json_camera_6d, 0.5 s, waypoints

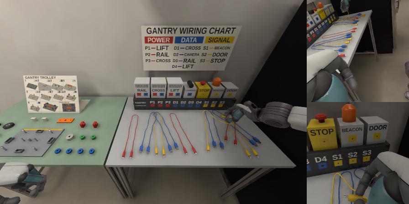R 455 101 680, -42 55 72, 52 -50 69, 0, tips 23 43 133, 28 69 136, 9 56 78. L -413 313 351, 13 90 41, -86 31 -41, 11, tips 24 -36 133, 26 -81 135, 8 -54 93. Base. Head 0 37. Camera 605, 0 -80 -60
{"right": {"position": [0.455, 0.101, 0.680], "rotation": [-0.743, -0.666, 0.071, 0.517, -0.504, 0.692], "gripper": 0.000, "thumb": [0.023, 0.043, 0.133], "index": [0.028, 0.069, 0.136], "middle": [0.009, 0.056, 0.078]}, "left": {"position": [-0.413, 0.313, 0.351], "rotation": [0.493, 0.297, -0.818, -0.861, 0.305, -0.408], "gripper": 0.011, "thumb": [0.024, -0.036, 0.133], "index": [0.026, -0.081, 0.135], "middle": [0.008, -0.054, 0.093]}, "base": [0.000, 0.000, 0.000], "head": [0.000, 0.647]}

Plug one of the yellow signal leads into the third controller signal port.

{"right": {"position": [0.515, 0.093, 0.724], "rotation": [-0.390, -0.842, 0.373, 0.899, -0.260, 0.352], "gripper": 0.000, "thumb": [0.025, 0.062, 0.123], "index": [0.031, 0.051, 0.124], "middle": [0.009, 0.056, 0.078]}, "left": {"position": [-0.414, 0.313, 0.352], "rotation": [0.492, 0.295, -0.819, -0.861, 0.306, -0.407], "gripper": 0.011, "thumb": [0.024, -0.036, 0.133], "index": [0.026, -0.080, 0.135], "middle": [0.009, -0.054, 0.094]}, "base": [0.000, 0.000, 0.000], "head": [-0.003, 0.647]}
